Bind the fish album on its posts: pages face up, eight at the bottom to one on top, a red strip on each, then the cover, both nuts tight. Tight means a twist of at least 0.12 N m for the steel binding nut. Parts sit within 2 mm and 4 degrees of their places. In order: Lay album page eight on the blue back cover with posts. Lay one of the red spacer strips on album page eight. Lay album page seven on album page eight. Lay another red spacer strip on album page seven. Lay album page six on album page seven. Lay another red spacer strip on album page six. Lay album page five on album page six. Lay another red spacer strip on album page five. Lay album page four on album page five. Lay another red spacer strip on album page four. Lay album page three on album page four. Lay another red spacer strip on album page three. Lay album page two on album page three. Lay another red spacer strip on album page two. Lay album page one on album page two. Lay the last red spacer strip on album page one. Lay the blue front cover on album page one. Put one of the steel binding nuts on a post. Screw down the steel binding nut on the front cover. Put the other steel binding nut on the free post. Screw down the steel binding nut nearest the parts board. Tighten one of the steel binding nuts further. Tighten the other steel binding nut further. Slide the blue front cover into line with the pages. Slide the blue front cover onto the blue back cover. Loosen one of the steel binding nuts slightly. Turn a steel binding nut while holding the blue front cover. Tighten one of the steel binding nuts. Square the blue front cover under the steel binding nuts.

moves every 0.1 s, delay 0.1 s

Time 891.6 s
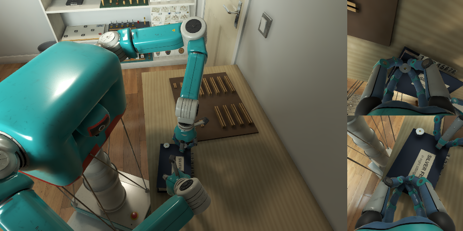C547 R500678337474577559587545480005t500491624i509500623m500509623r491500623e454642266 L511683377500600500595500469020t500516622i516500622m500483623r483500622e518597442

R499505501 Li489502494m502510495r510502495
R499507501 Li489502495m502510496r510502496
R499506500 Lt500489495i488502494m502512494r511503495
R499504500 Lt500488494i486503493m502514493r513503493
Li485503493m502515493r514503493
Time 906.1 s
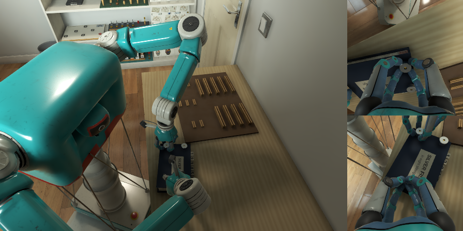C547 R500678337474577559587545480005t500491624i509500623m500509623r491500623e454641266 L493683377500600500449500586023t500519624i517500624m500483624r482500623e517591434

L499500501500501500500t500487494i484500492m500514492r514500492
L500499501500506500500t500488494i484500492m500514492r514500493
L500498501500512500500m500514493
L500498500500514499500
L500498500500514499500i485500492
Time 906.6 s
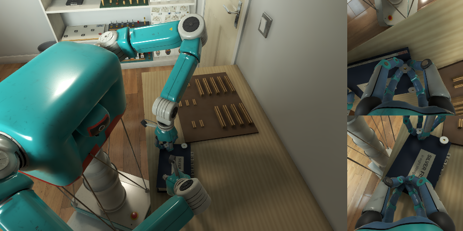C547 R500678337474577559587545480005t500491624i509500623m500509623r491500623e454641266 L493683377499600500457500590014t500514622i514500622m500486622r486500621e517591435

L500498500500509500500m500514492
hold
hold
L500499500500519500500
L499499500500535500500e500498500
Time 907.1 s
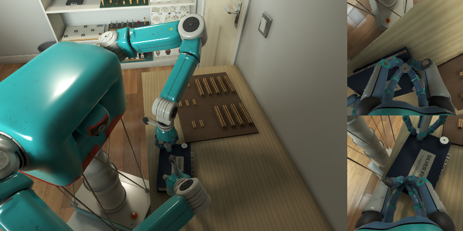C547 R500678337474577559587545480005t500491624i509500623m500509623r491500623e454641266 L493683377500600500469500595017t500516623i515500623m500485622r484500622e517591434

L499499501499525500500
hold
L499499500500501500500
hold
L500499500500503500500
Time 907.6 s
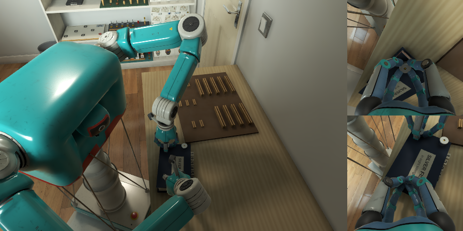C547 R500678337474577559587545480005t500491624i509500623m500509623r491500623e454642266 L493683377500600500502500600017t500515623i515500623m500485622r484500622e517591435

L500499500500519500500r515499492
L499499500500532500500
L499499500500524500500
hold
Li485499492m500514493r513499494
